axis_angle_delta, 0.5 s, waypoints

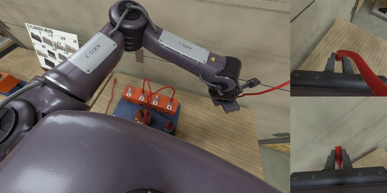R 558 -333 1394, 77 1 -64, -30 -87 -38, 16. L 449 -261 1074, 33 -55 -77, -86 -50 -1, 17. Base. Camera 116 21 1517, 44 18 -88, 38 -93 0

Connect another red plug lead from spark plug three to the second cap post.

right position: -3.8 5.4 -10.0; rotation: 0.16 0.99 -0.06 32.4; gripper: 0.0
left position: -3.4 11.6 9.9; rotation: -0.05 0.02 -1.00 6.3; gripper: 0.0
base: 0.0 0.0 0.0
